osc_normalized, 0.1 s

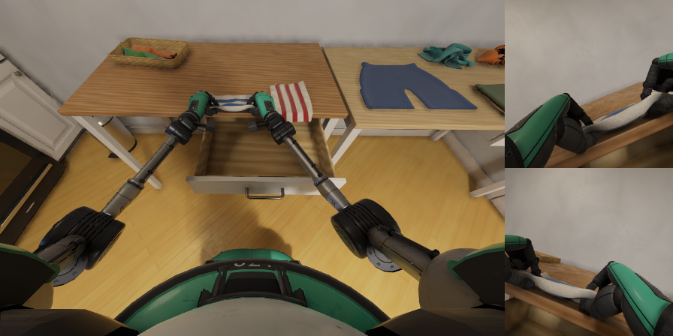R 687 14 854, 60 52 -61, 71 0 70, 0, tips 16 34 124, 17 49 125, 6 46 64, -10 42 56, -22 42 51. L 691 144 852, 66 -37 -65, -70 -1 -71, 2, tips 15 -29 125, 17 -48 125, 6 -44 68, -10 -41 61, -21 -40 55. Base. Head 0 52. Camera 122 0 1294, 52 0 -85, 0 -100 0

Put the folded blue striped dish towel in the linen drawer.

[0.000, 0.000, 0.000, 0.000, 0.000, 0.000, 1.00, 0.000, 0.000, 0.000, 0.000, 0.000, 0.000, 0.000, -0.006, -0.009, 0.000, 0.000, 0.000, 0.000, 0.000, 0.000, 0.000, 0.000, 0.000, 0.000, 0.000, 0.000, 1.00, 0.000, 0.000, 0.000, 0.000, 0.000, 0.000, 0.000, 0.000, -0.009, 0.000, 0.000, -0.007, -0.001, 0.000, -0.006, 0.000, 0.000, 0.000, 0.000, 0.000]
